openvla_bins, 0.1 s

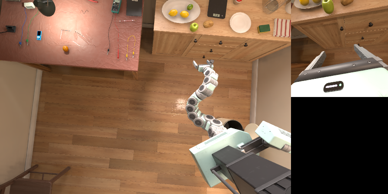R 489 -309 1396, -3 -58 81, 100 -5 0, 110. Base. Camera 2251, 0 -6 -100

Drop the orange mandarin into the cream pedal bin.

128 128 128 128 128 128 255 122 148 134
